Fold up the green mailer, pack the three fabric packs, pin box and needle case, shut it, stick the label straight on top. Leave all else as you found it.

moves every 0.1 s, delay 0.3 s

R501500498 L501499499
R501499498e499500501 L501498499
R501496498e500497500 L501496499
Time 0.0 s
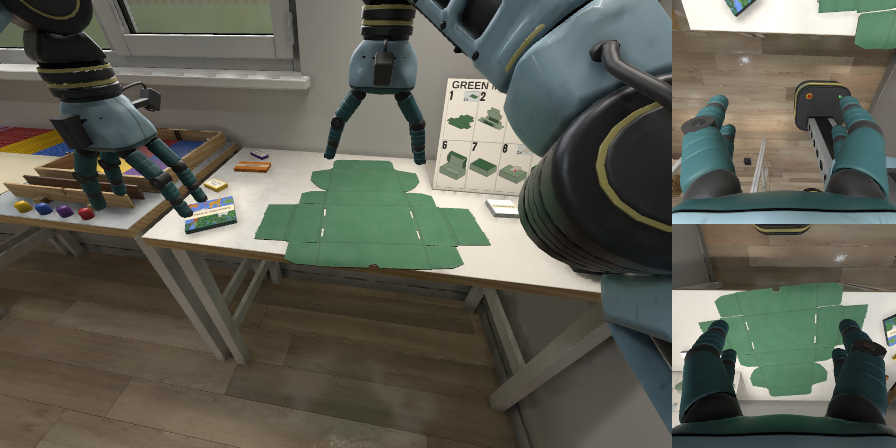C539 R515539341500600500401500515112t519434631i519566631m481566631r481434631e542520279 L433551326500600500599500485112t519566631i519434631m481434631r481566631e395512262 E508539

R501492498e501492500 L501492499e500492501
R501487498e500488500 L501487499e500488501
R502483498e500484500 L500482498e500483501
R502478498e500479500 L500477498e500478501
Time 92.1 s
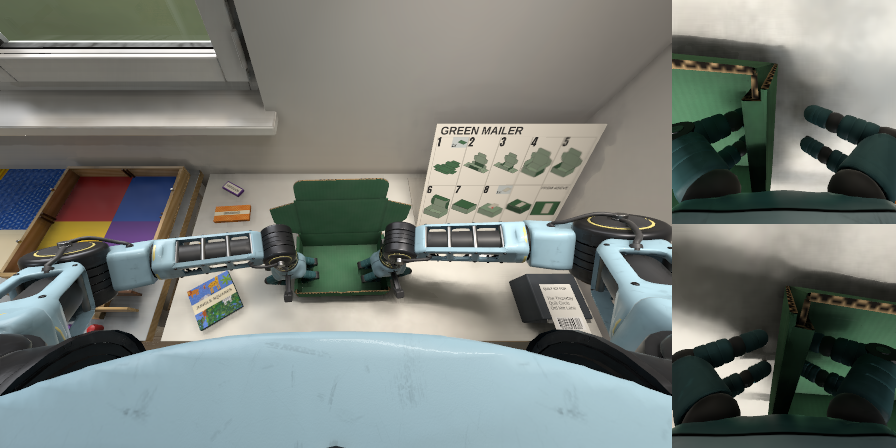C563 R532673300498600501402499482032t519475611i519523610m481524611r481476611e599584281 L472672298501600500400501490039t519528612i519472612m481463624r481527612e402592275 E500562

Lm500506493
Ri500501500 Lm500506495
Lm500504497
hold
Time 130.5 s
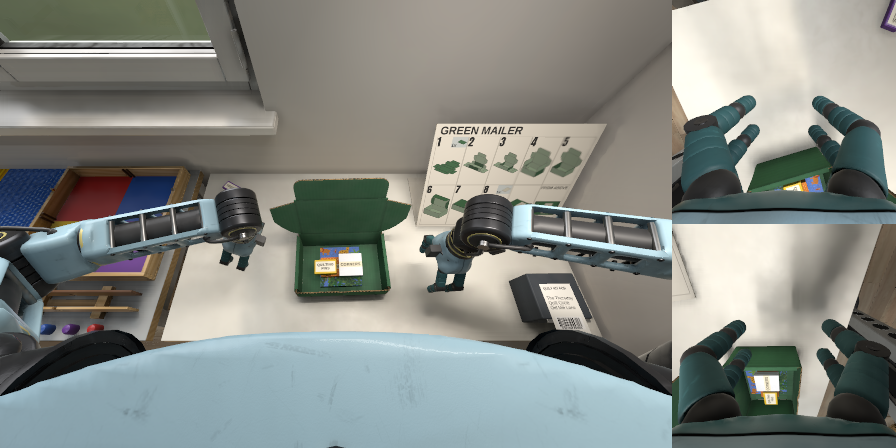C562 R558641294500600500502500400078t519453631i519547631m481547631r481453631e622561261 L440643313467593514531496595058t519537631i519463631m481463631r481537630e390579274 E500562

L465513568505512513500
L467512566505512513500
L472512560504510510500
L477513554503507507500
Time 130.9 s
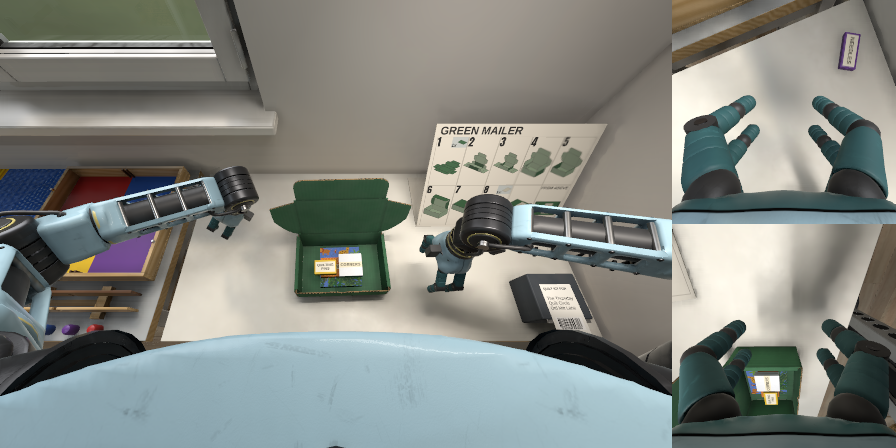C563 R558641294500600500502500400078t519453631i519547631m481547631r481453631e622561261 L427648337455586523544499590058t519537631i519463631m481463631r481537630e394579279 E500562

L482512547
L485511539
L490507526
hold
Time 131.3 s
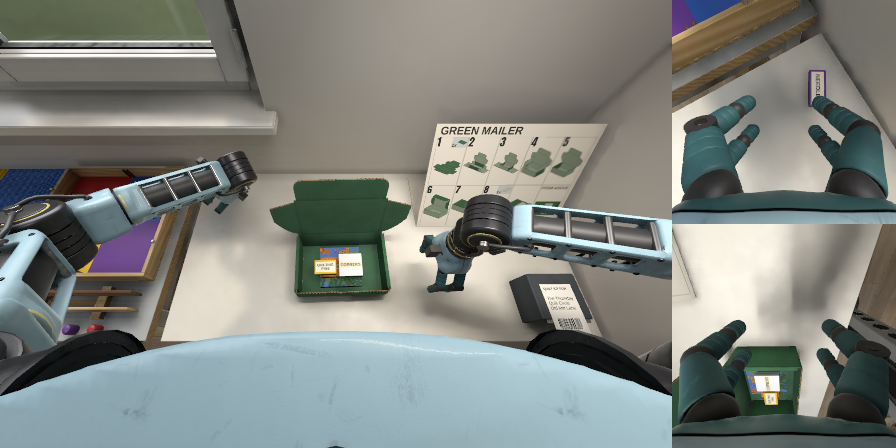C563 R558641294500600500502500400078t519453631i519547631m481547631r481453631e622561260 L419653357449581529551501586058t519537631i519463631m481463631r481537630e401580285 E500562

hold
hold
hold
hold
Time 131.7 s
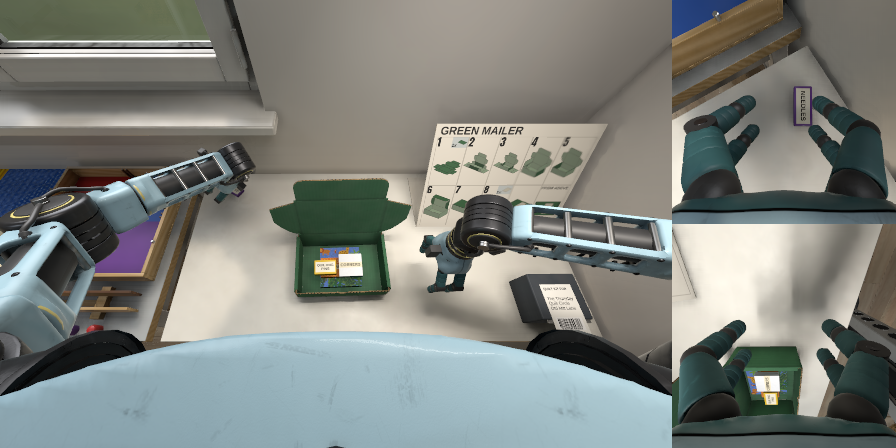C563 R558641294500600500502500400078t519453631i519547631m481547631r481453631e622561260 L416655363449581530552501585058t519537631i519463631m481463631r481537630e405580288 E500562

L498507509t500497500i500504500m500504500r500495500
L495514519t500491499i500514499m500514499r500486499
L493519525t500496500i500507500m500507500r500493500
L493520525t500501500i500499500m500498500r500502500
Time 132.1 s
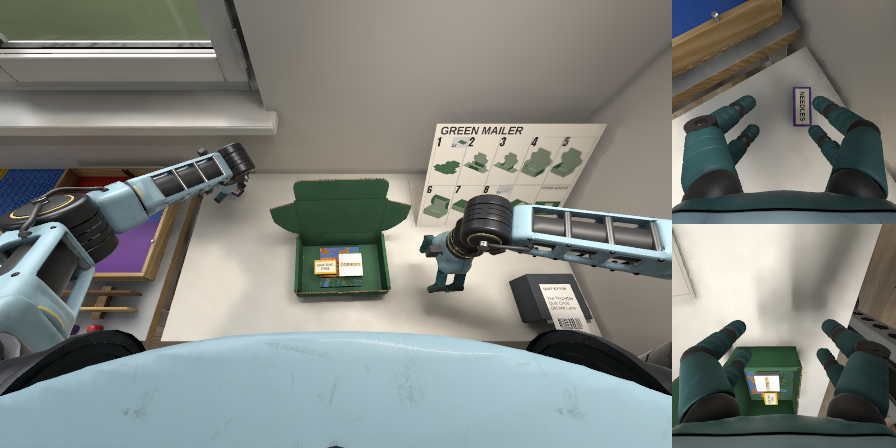C563 R558641294500600500502500400078t519453631i519547631m481547631r481453631e622561261 L416655364450581531552500585057t519537631i519463631m481463631r481537631e406581288 E500562

L494519519r500506501
L495518512m500495500
L495517507
L495515505
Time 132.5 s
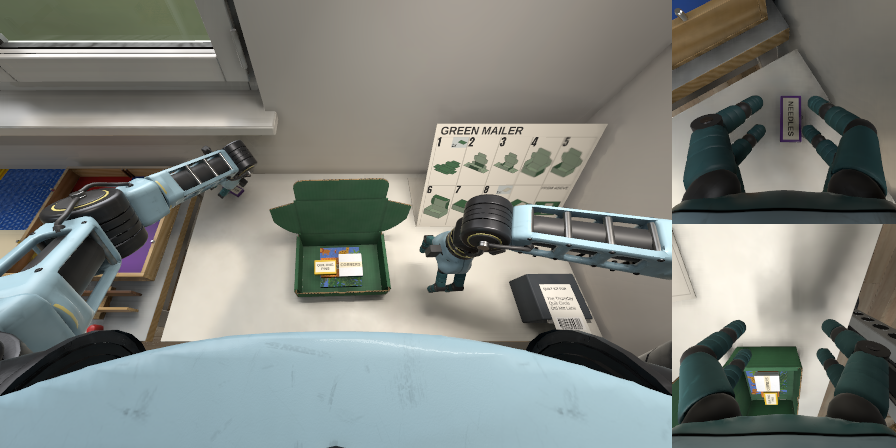C563 R558641294500600500502500400078t519453631i519547631m481547631r481453631e622561260 L414662373449581530552501585050t519534631i519468631m481468631r481532631e416583292 E500562

L496510503
L498505500501500500500
hold
hold
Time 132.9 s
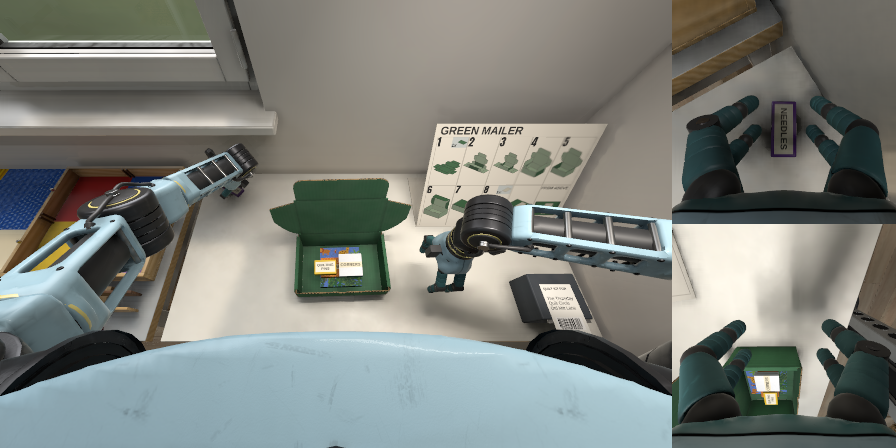C563 R558641294500600500502500400078t519453631i519547631m481547631r481453631e622561260 L412668375450581530552501585052t519535631i519466631m481466631r481534631e424585294 E500562

hold
Lt500488500i500512500m500512500r500488500
L500499499
Lt500488500i500512500m500512500r500488500
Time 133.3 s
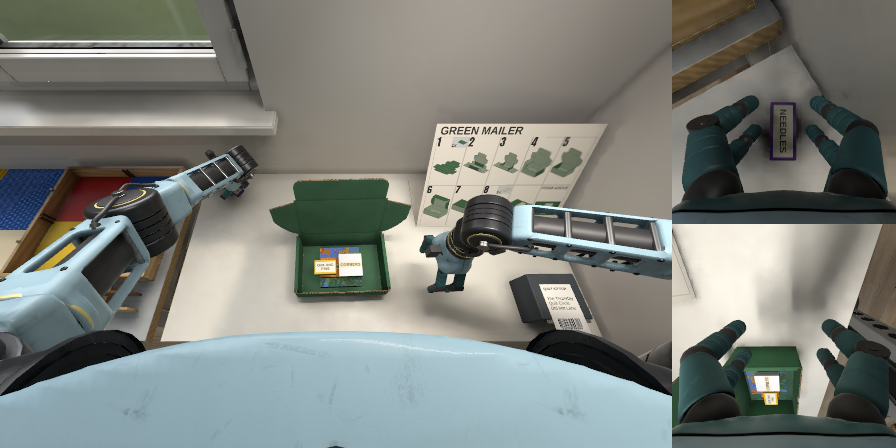C563 R558641294500600500502500400078t519453631i519547631m481547631r481453631e622561260 L412668375450581531552500585052t519535631i519466631m481466631r481534631e424586294 E500562

Lt500497499i500505499m500505499r500494499
Lt500486496i500521493m500521493r500478493
Lt500476489i500535482m500536482r500463481
Lt500470484i500542471m500545470r500454469
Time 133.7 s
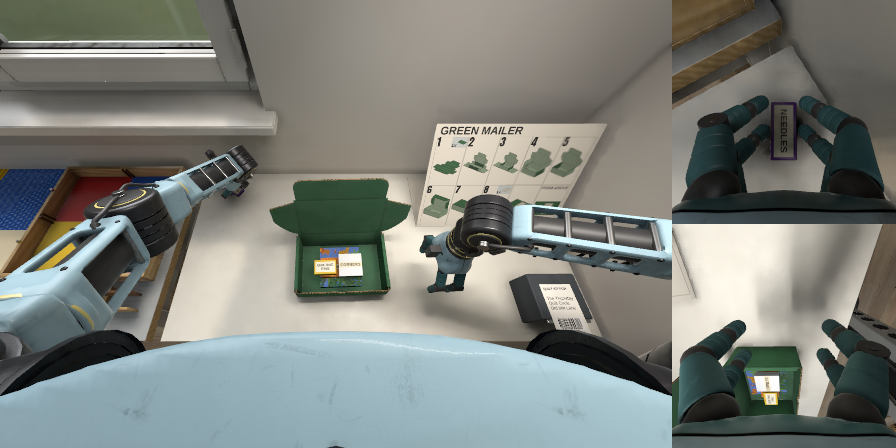C563 R558641294500600500502500400078t519453631i519547631m481547631r481453631e622561260 L412668376450581531552500585028t519522631i519478631m481477631r481524631e424586294 E500562

Lt500483491i500525484m500541475r500458474
Lt500491496i500513493m500535482r500465481
Lt500496498i500507497m500528486r500471486
Lt500498500i500503499m500524490r500476490
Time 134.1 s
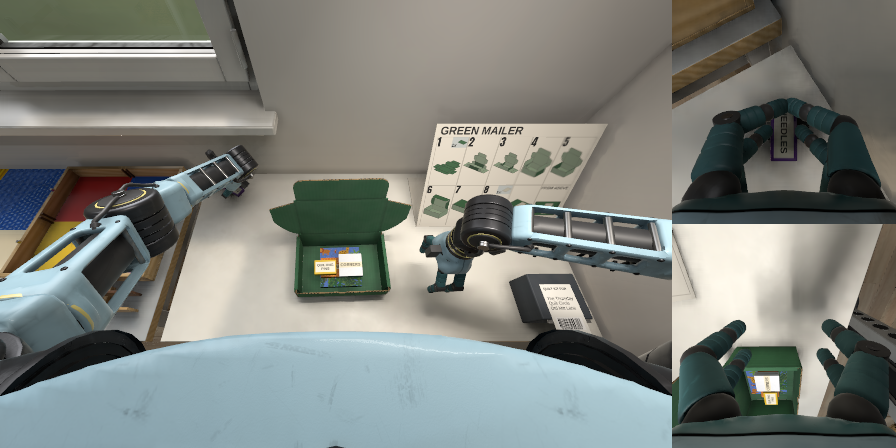C563 R558641294500600500502500400078t519453631i519547631m481547631r481453631e622561260 L412668375450581531552500585000t519510627i519497625m481479630r481521631e424586294 E500562

Lt500501501i500500501m500520492r500480492
Lt500501501i500498501m500518493r500482493
Lt500509504i500485506m500503500r500497500
L500498498t500508504i500486506m500504501r500496501
L501491495m500505501r500495500
L503483489m500507500r500493500
L507475478r500493499
L512470466m500508498r500492498
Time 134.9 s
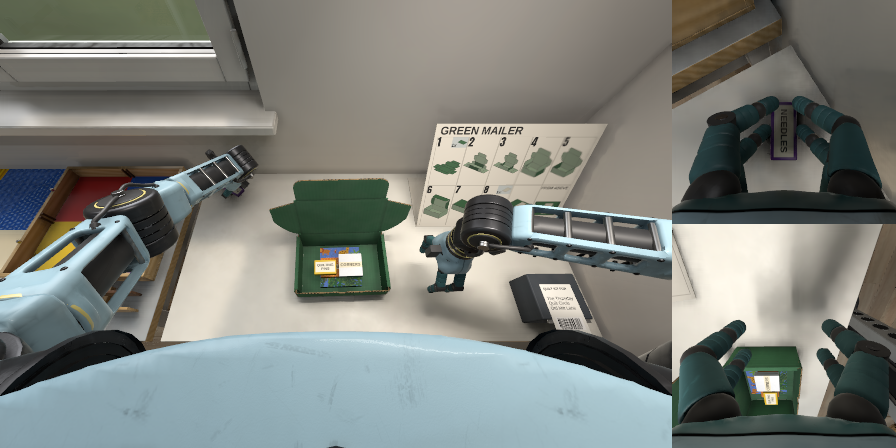C563 R558641294500600500502500400078t519453631i519547631m481547631r481453631e622561260 L413667375449581531552500585017t519517631i519484630m481478632r481522632e422585293 E500562

L515466456m500509498r500491498
L518465450499499499500m500510497r500490497
L520468446499498499500r500490497
L522473442499496500500m500511497r500489497
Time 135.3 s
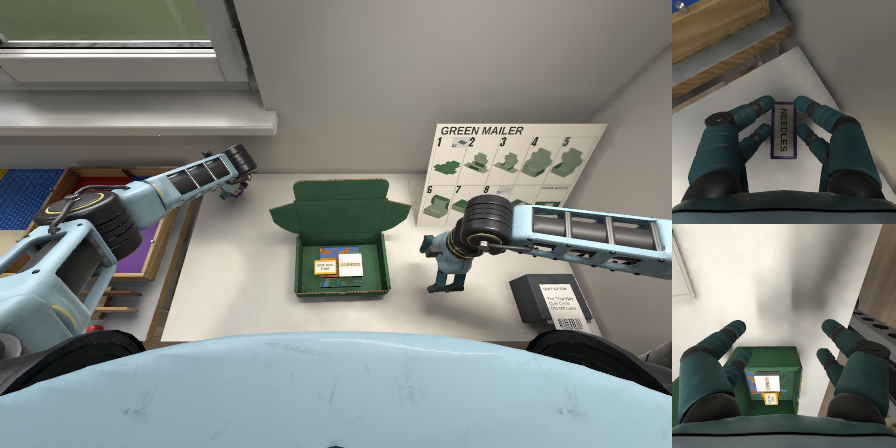C563 R558641293500600500502500400078t519453631i519547631m481547631r481453631e622561260 L416658366450580532553499585019t519518631i519482631m481478633r481522633e408582288 E500562

L525480435499493500500m500512496r500489496
L529485429498490500500r500488496
L532488426498488500500m500513496r500487496e496499497
L535489425498487501500m500513495r500487495e503494508
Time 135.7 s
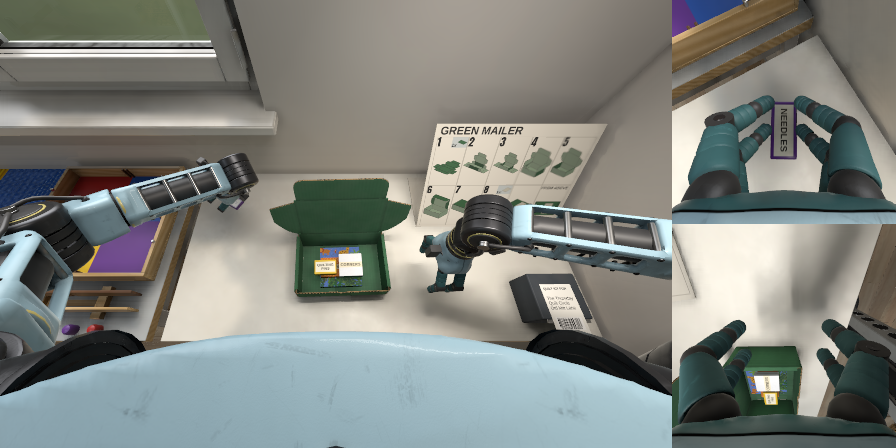C563 R558641294500600500502500400078t519453631i519547631m481547631r481453631e622561261 L424648346449581530550499587019t519518631i519482631m481478633r481522632e397579282 E500562

L538490427499486501500m500514495r500486495e512491518
L542492432499486501500r500485495e523491527
L552495441499486500500m500515495e540493536
L561498451498486500500r500484495e557495542
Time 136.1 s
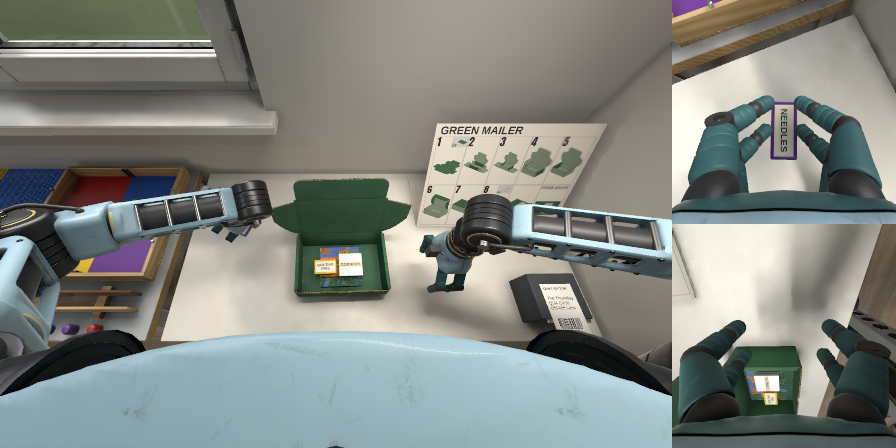C563 R558641294500600500502500400078t519453631i519547631m481547631r481453631e622561261 L435644321446581523537499593019t519518631i519482631m481479632r481522632e396578282 E500562

L568501464498486501500m500516494e571495542
L572502475498487501500m500517494r500483494e580491538
L576503487499487500500r500482494e586485531
L578503497499487500500m500518494e589479522
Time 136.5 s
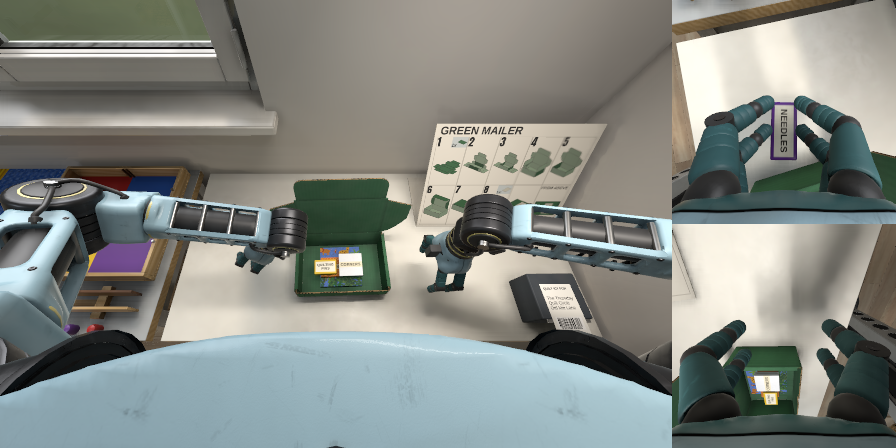C563 R558641294500600500502500400078t519453631i519547631m481547631r481453631e622561261 L455643303443581514523499597019t519518631i519482631m481479632r481522632e413576295 E500562

L578503505500487499500m500518493r500481493e588479511
L574503510500488499500m500519493e579490498
L560507510500491498500r500480493
L542514506500494498500m500520493r500479493
